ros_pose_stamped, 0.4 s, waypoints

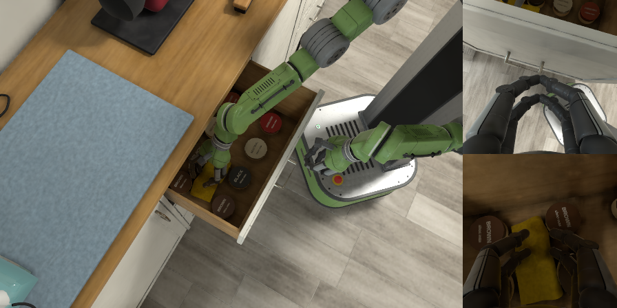R 695 66 641, 48 34 -81, 58 -82 0, 31, tips 18 -24 147, 18 23 146, -18 23 147, -18 -23 147. L 381 135 773, 36 -21 -91, -50 -87 0, 0, tips 18 4 146, 18 -5 146, -18 -5 146, -18 5 146. Camera 693 360 1760, -9 -29 -95, -97 26 1
right_pose: {position: {x: 0.6951, y: 0.0664, z: 0.6408}, orientation: {x: -0.907, y: -0.288, z: -0.294, w: 0.092}}
right_gripper: {position: 0.0310}
right_thumb: {thumb_x: 0.0184, thumb_y: -0.0236, thumb_z: 0.1465}
right_index: {index_x: 0.0184, index_y: 0.0235, index_z: 0.1464}
right_middle: {middle_x: -0.0184, middle_y: 0.0234, middle_z: 0.1466}
right_ring: {ring_x: -0.0184, ring_y: -0.0233, ring_z: 0.1466}
left_pose: {position: {x: 0.3810, y: 0.1355, z: 0.7734}, orientation: {x: 0.944, y: -0.252, z: 0.207, w: 0.057}}
left_gripper: {position: 0.0000}
left_thumb: {thumb_x: 0.0184, thumb_y: 0.0043, thumb_z: 0.1457}
left_index: {index_x: 0.0184, index_y: -0.0049, index_z: 0.1458}
left_middle: {middle_x: -0.0184, middle_y: -0.0046, middle_z: 0.1457}
left_ring: {ring_x: -0.0184, ring_y: 0.0046, ring_z: 0.1457}

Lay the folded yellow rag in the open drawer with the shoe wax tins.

right_pose: {position: {x: 0.6953, y: 0.0643, z: 0.6385}, orientation: {x: -0.907, y: -0.287, z: -0.295, w: 0.092}}
right_thumb: {thumb_x: 0.0184, thumb_y: -0.0239, thumb_z: 0.1465}
right_index: {index_x: 0.0184, index_y: 0.0240, index_z: 0.1463}
right_middle: {middle_x: -0.0184, middle_y: 0.0240, middle_z: 0.1466}
right_ring: {ring_x: -0.0184, ring_y: -0.0234, ring_z: 0.1465}
left_pose: {position: {x: 0.3807, y: 0.1352, z: 0.7735}, orientation: {x: 0.944, y: -0.252, z: 0.207, w: 0.057}}
left_thumb: {thumb_x: 0.0184, thumb_y: -0.0214, thumb_z: 0.1292}
left_index: {index_x: 0.0184, index_y: 0.0322, index_z: 0.1192}
left_middle: {middle_x: -0.0184, middle_y: 0.0323, middle_z: 0.1192}
left_ring: {ring_x: -0.0184, ring_y: -0.0323, ring_z: 0.1192}
